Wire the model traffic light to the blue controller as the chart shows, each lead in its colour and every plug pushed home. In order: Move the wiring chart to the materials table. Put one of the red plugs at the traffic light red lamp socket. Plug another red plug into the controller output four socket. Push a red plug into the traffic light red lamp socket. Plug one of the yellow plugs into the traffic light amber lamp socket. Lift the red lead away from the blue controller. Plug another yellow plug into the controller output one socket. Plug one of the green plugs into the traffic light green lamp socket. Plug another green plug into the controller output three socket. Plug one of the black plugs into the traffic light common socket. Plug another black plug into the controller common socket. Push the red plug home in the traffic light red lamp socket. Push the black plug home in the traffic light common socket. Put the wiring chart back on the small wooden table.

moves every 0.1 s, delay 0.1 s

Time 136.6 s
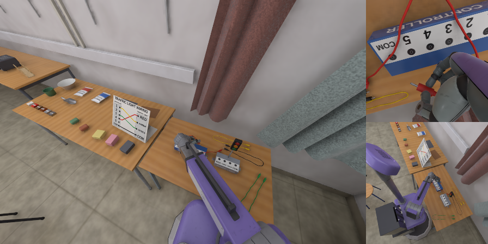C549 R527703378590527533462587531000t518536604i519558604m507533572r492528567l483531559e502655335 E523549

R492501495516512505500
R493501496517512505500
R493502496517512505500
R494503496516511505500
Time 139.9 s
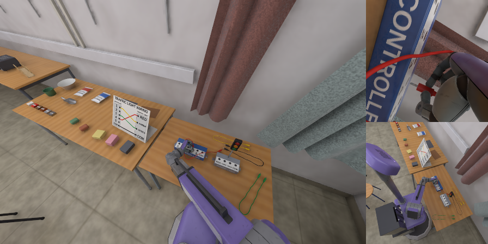C549 R519712373593535513488496599000t518536604i519558604m507533572r492528567l483531559e489680321 E523549

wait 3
R501500500
hold
hold
R501500500
R501501499
hold
hold
R500500500
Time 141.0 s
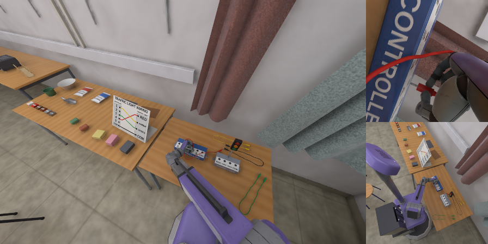C549 R519713373593535513488496599000t518536604i519558604m507533572r492528567l483531559e489680321 E523549

R500501500
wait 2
R501500500
R501501500
hold
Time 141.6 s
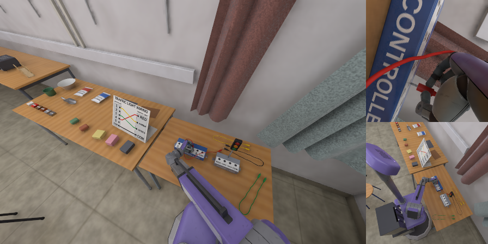C549 R519713373593535513488496599000t518536604i519558604m507533572r492528567l483531559e489681321 E523549

R501501499
hold
hold
R500500500
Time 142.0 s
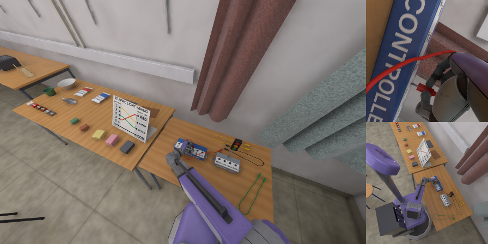C549 R519714373593535513488496599000t518536604i519558604m507533572r492528567l483531559e489681321 E523549

hold
R501501500
hold
hold
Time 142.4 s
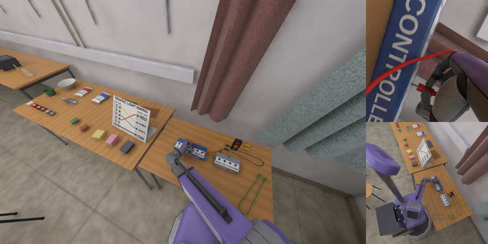C549 R518714373593535513488496599000t518536604i519558604m507533572r492528567l483531559e489681321 E523549

hold
Rt500504497i501494497l500501500
R501501499t500505497i501493497m500500499r499500497l500500499
Rm500500498
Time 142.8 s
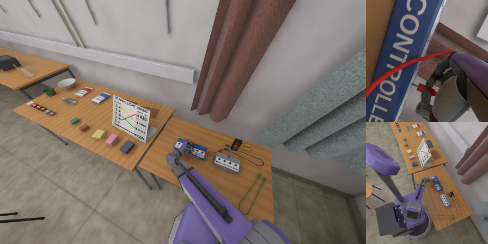C549 R519714373593535513488496599000t518536604i519558604m507533572r492528566l483531559e489681321 E523549

R501502499
R501502500i501493496r500501497l501500500
R501503500
R501503500
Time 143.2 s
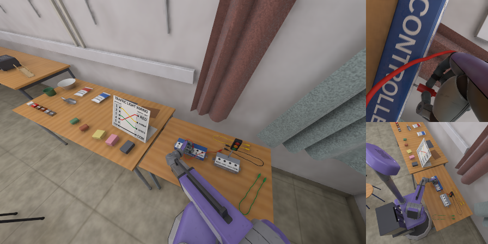C549 R519715373593535513488496599000t518536604i519557604m507533571r492529565l483531557e489682321 E523549

R501503500
R501503500
R501503500
R501503500
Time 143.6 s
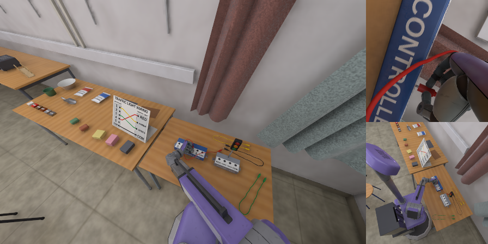C549 R518716373593535513488496599000t517536604i519557603m507533570r492529564l483531557e489683321 E523549

R501503500
R501504499
hold
R502503500
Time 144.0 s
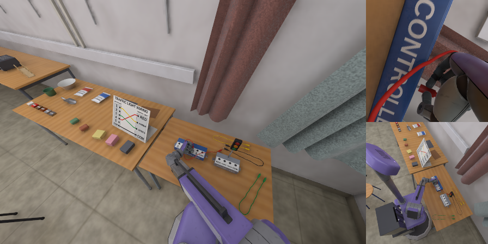C549 R518717373593535513488496599000t516536604i519557603m507533570r492529564l483531557e488684321 E523549

R502503500
hold
hold
hold
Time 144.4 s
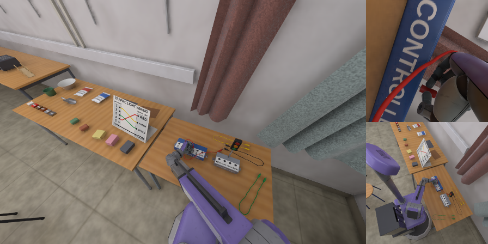C549 R518717373593535513488496599000t516537604i519557603m507533570r492529564l483531557e489684321 E523549

hold
Rt502508495i502491495r500500499
Rt502510493i502488493
Rt502511493
hold
R502503500
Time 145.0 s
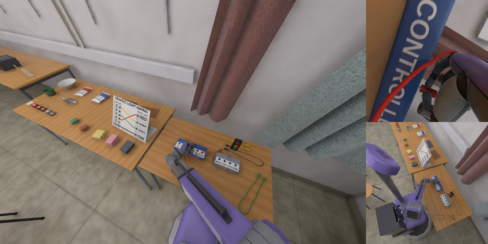C549 R518717373593535513488496599000t516537604i521557603m507533570r492529564l483531557e489684321 E523549

R502504499
R502504499
R502504499
R502504500
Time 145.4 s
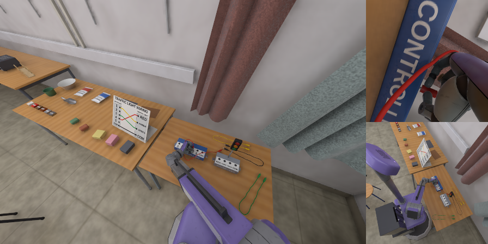C549 R518718373593535513488496599000t515537604i522557604m507533570r492529564l483531557e488684321 E523549

hold
R502503500
hold
hold
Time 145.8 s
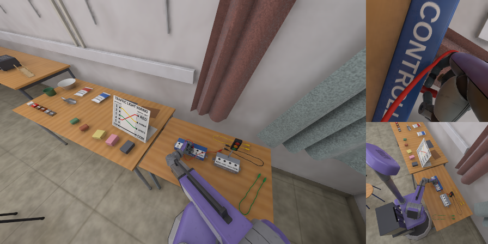C549 R518718373593535513488496599000t515537604i522557603m507533570r492529564l483531557e488685322 E523549

Rt504509495i500489493r499500499l500500501
R502501500t503504498i499495497m500500506r499500503l500501504
Rt502496499i498504500m500501511r499501507l500501511
Rt502492500i498509502m500503511r499502512l500501509
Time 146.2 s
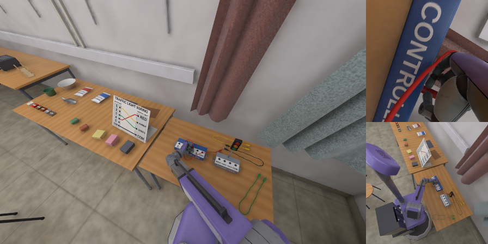C549 R518719373593535513488496599000t515537605i520557603m507533571r492529565l483531558e488685321 E523549

R503498500t502491500i498511502m499503509
R503496500i498509502m499503507r500502506
R503493500t501498500i499503500l500501502
R502493499l500501505
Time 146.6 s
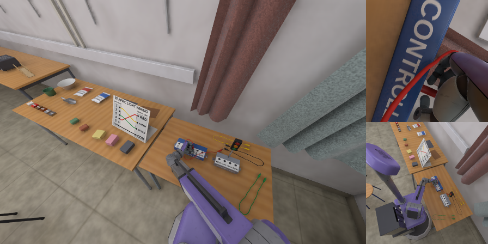C549 R519718373593535513488496599008t517528604i518567605m506536584r491531577l483532566e489685321 E523549

R502493499t500501500i500499500m500500501
R502495500i500499500
hold
hold
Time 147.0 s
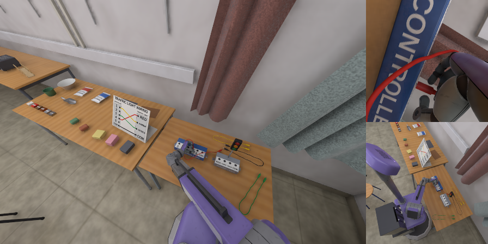C549 R519716373593535513488496599008t518529604i518567605m506536587r492532579l483532570e489683321 E523549

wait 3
R501499499t500503500i500497500
Rt500504500i501495500
Rt500504500i501495499
Rt500503500i501495499
Ri501495499
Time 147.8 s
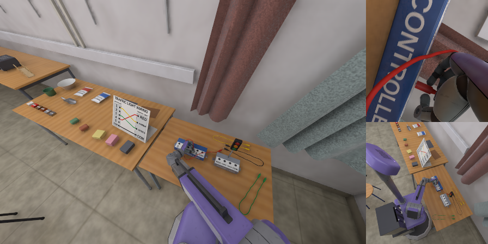C549 R520716373593535513488496599003t517532604i518563605m506536587r492532579l483532570e490682321 E523549

Rt500502500i500495499
Rt500502500i499500500
Rt500503500i500501500
Rt500504497i501494496m500499499r500499498l500500499
